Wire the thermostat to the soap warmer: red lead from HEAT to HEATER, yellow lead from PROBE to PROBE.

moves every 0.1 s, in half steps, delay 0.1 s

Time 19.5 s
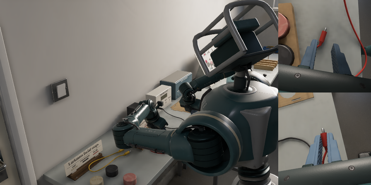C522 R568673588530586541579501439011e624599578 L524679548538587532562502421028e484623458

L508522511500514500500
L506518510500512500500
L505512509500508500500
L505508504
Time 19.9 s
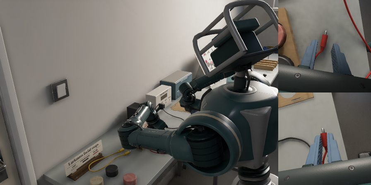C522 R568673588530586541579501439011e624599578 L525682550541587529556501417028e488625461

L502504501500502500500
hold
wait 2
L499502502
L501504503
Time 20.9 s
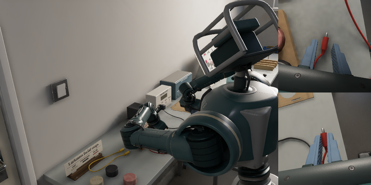C522 R568673588530586541579501439011e624599578 L526685551540587529555502416028e490627463

L501510503
L502508501
hold
L502500501
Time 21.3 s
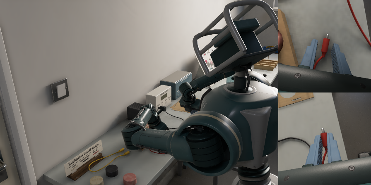C522 R568673588530586541579501439011e624599578 L527686552540587529555502417028e490627463

hold
hold
L500500500500500500472
hold
hold
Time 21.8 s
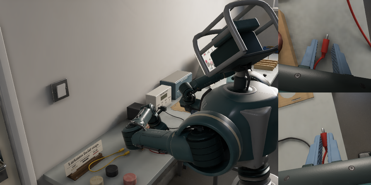C522 R568673588530586541579501439011e624599578 L527686552540587529555502417015e491627463

hold
hold
hold
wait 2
R498492499498498499500 L501488498500498500500
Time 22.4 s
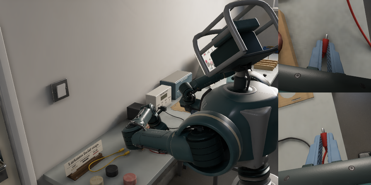C522 R568673588530586541579501439011e624599578 L527686552540587529555502417011e491627463

R496482498498496499500 L500476496500494500500
R496478498500494500500 L500468496500492500500
R496478498500492500500 L501466494499492497500e484476492
R495476497500492500500 L502464492499490497500
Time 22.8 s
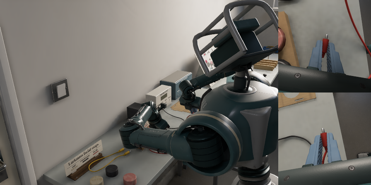C522 R567669587529586542582501443011e625598577 L527680551539587531559502419011e487624461

R494474499498492499500 L497462492500490500500
R494472499498490499500 L497464492500488500500
R492474498500488500500 L495466493500484500500
R490474497500482500500 L495466493500478500500
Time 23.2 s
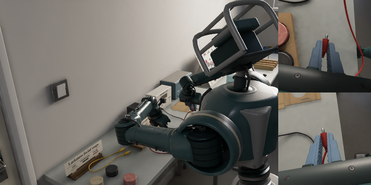C522 R566663587525586543586500449011e626597577 L526672549536587534567502426011e483619459

R488472497500478500500 L493464492498474499500
R488472497500478500500 L491464491499472497500
R487472496500476500500 L488460492500472500500
R487470496500474500500 L489458490500470500500e485460486
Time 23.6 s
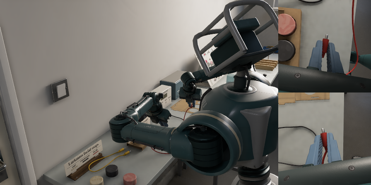C522 R563656585516587547595500467011e629597576 L524663547527587542583501444011e479613455

R487468496500474500500 L490458489500468500500
R485468495500474500500 L488460488500468500500
R483470494500474500500 L486460487500466500500
R479468492500472500500 L485456486500466500500
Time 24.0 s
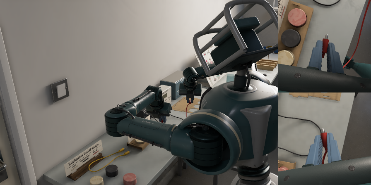C522 R559649584506587550599500487011e631595576 L521653544515587547594502467011e476605452

R478468490500472500500 L485456484500466500500
R478466490500472500500 L484458483500466500500
R478466490500472500500 L482460482498466499500e498458490
R477468489500472500500 L482460482498464499500
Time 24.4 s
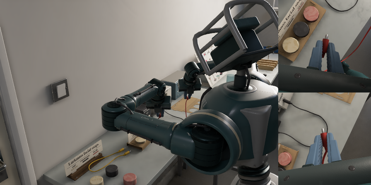C522 R555642581495586550600500509011e632595575 L517644540503587549600501493011e475597449

R477468487500472500500 L483458481500464500500
R476468486499472502500 L481458480500466500500
R474472485499472502500 L479462479500466500500
R474472485500472500500 L479464479499466502500
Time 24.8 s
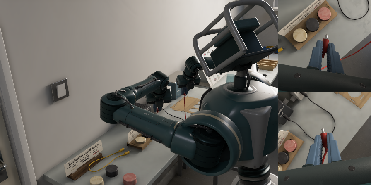C522 R550636578485586548596501528011e631593575 L513636536491587549599501516011e475589447

R474472485500472500500 L482466478497466501500
R472472484500472500500 L480468477498466499500
R471474486500474500500e492482498 L478472476500468500500
R471476486500474500500 L476474477500470500500e503472488
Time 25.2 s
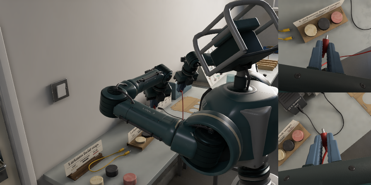C522 R545630574476587544588500547011e630590575 L509629531479587545591501540011e476583445

R472476484499476502500 L476474477500470500500
R472478484499476502500 L477476478500470500500
R474480485500476500500 L479480479500472500500
R474482485500478500500 L476480480500474500500
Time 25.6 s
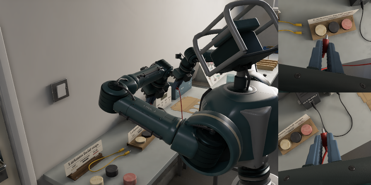C522 R539625571468587538578501563011e628588575 L504624526469587539580501560011e476578443

R476484486500480500500 L477482478500476500500
R477484487500482500500 L479484479499476502500
R477484487500482500500 L482484482499478502500
R479486488500482500500 L483488485498480499500
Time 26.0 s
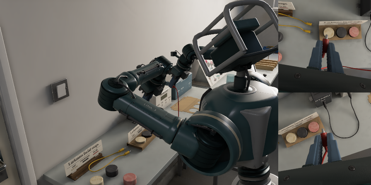C522 R534621568463587533568501574011e625585575 L499620521462587533568502573011e477575441

R481488489499484502500 L483490485498480499500
R482490491499486502500 L485492484500482500500
R486492493500488500500 L488492488502486501500
R491496496 L493496492500492500500
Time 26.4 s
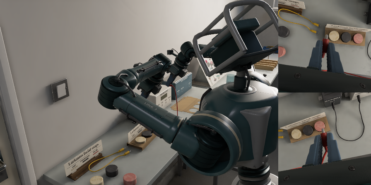C522 R530619565459586529559501581011e623584575 L496618518459587527557501582011e477574440

R496498498
L500500500
hold
hold
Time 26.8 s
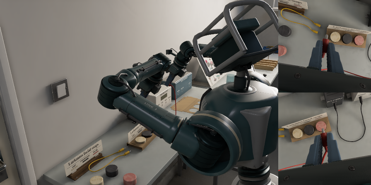C522 R530619565459586529559501581011e622584575 L496618518459587527557502582011e477574440

B500499500
B500497500
B500493500
B500490500
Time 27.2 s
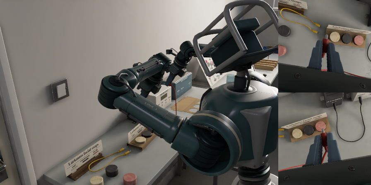C522 R531619566459586529559501581011e623584577 L496618519459587527557501582011e478574441

B500488500
B500486500
B500483500
B500481500
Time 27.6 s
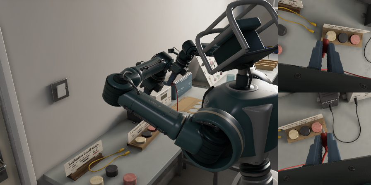C522 R535619572459586529559501581011e627584582 L501618525459587527557502582011e481574446

B500478500
B500476500
B500474500
B500472500
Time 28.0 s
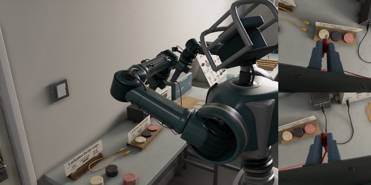C522 R541619581459586529559501581011e633584590 L507618534459587527557502582011e487574455

B500470499
B500469499
B500467500
B500466500
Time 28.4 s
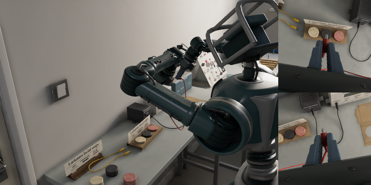C522 R548619591459586529559501581011e641584602 L514618544459587527557502582011e495574466

B500464500
B500463500
B500462500
B500462500
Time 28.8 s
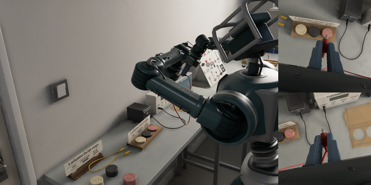C522 R559619607459586529559501581011e650584615 L524618559459587527557502582011e504574479

B500461500
B500461499
B500461499
B500461500
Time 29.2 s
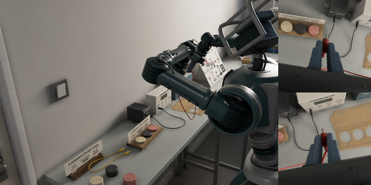C522 R568619619459586529559501581011e660584629 L533618572459587527557502582011e514574494

B500461500
B500461500
B500461500
B500462500
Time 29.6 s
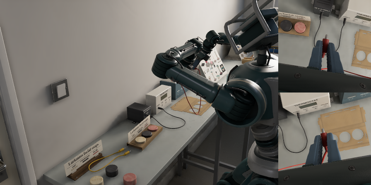C522 R577619633459586529559501581011e670584643 L543618586459587527557502582011e524574508

B500464500
B500465500
B500466499
B500467499
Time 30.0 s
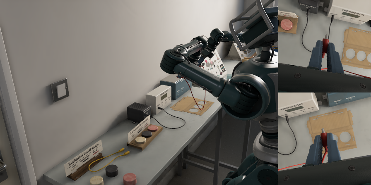C522 R586619646459586529559501581011e679584656 L552618599459587527557502582011e533574521

B500469500
B500471500
B500473500
B500474500
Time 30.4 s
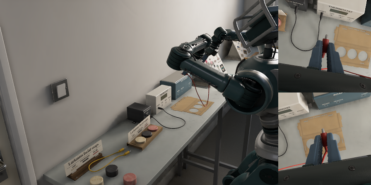C522 R594619657459586529559501581011e686584667 L559618610459587527557502582011e540574532

B500476500
B500479500
B500482500
B500484500
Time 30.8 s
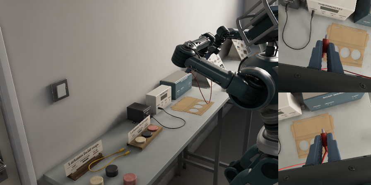C522 R599619665459586529559501581011e692584675 L565618617459587527557502582011e546574540

B500486500
B500488500
B500491500
B500494500
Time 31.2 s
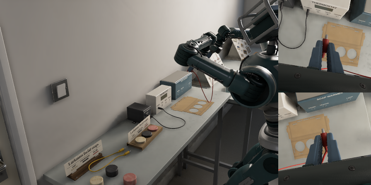C522 R603619670459586529559501581011e695584679 L568618622459587527557502582011e549574544

hold
hold
hold
R500512500 L500510500
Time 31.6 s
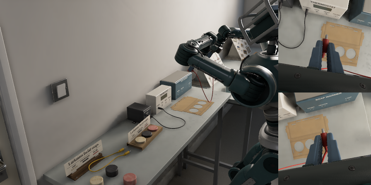C522 R603619670459586529559501581011e695584679 L568618622459587527557502582011e549574544

R499524502 L499522502
R498530504 L498528504
R496532503 L497532505
R496536503 L497534505
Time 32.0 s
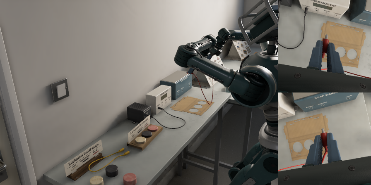C522 R602626670459587529559501581011e695586680 L568625623459587527557502582011e548577545

R496540505502498501500 L497536505
R496540505 L495540506
R494540504 L494542508
R491542505 L493544510502500501500
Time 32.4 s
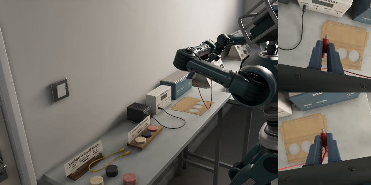C522 R601634671458586529559501581011e695589681 L567632624459587527557502582011e547581547

R488546506 L491548509
R487548509 L489550508e498520508
R484548510 L488550512
R481548511e482504505 L484548515
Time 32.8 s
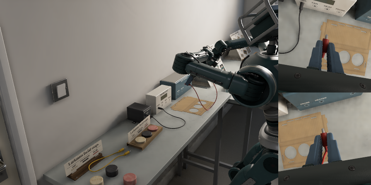C522 R598646673459586529559501581011e693592682 L564645627458587527557501582011e547586549

R478550514 L481548515
R478550514 L480548515
R481550513 L480548515
R480546515 L480546515
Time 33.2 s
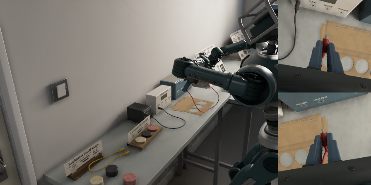C522 R593657676459586529559501581011e687594683 L560655631458587527557501582011e546593550

R477544516 L478544514
R477540516 L478542514
R478538514 L478540514
R480536515 L480538515e505514509
